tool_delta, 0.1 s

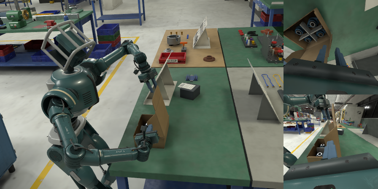R -20 806 1179, 20 0 98, 94 -27 -20, 0. L 15 739 1486, 33 93 -16, 76 -16 63, 29. Base. Camera 986, -4 46 89, 100 8 0

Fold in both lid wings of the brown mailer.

R500499504500500500501 L499500513499499494500 B500500500
